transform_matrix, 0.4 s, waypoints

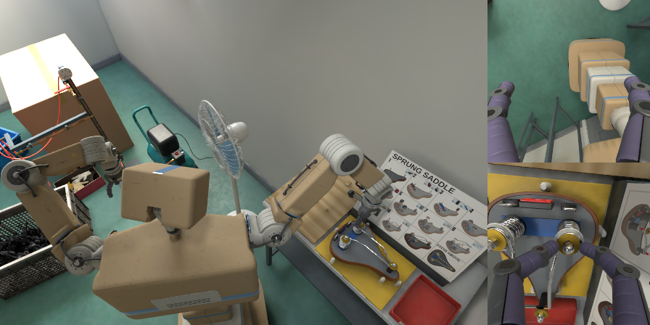R 117 -652 138, 0 0 -100, 57 -82 -1, 23, tips 0 -20 146, 0 20 147. L 331 238 264, 0 0 -100, 0 -100 0, 126, tips 0 75 146, 0 -74 147. Base. Camera -374 -193 1203, 63 -3 -77, -13 -99 -7
right matrix: 0.819 0.573 -0.005 0.117 0.573 -0.819 0.003 -0.652 -0.002 -0.005 -1.000 0.138; gripper: 0.023; thumb: 0.000 -0.020 0.146; index: 0.000 0.020 0.147
left matrix: 1.000 0.000 -0.001 0.331 0.000 -1.000 0.002 0.238 -0.001 -0.002 -1.000 0.264; gripper: 0.126; thumb: 0.000 0.075 0.146; index: 0.000 -0.074 0.147
base: 0.000 0.000 0.000

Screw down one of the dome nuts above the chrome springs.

right matrix: 0.180 0.984 -0.002 0.117 0.984 -0.180 0.001 -0.652 0.000 -0.002 -1.000 0.140; index: 0.000 0.020 0.146
left matrix: 1.000 0.000 -0.001 0.331 0.000 -1.000 0.001 0.238 -0.001 -0.001 -1.000 0.264
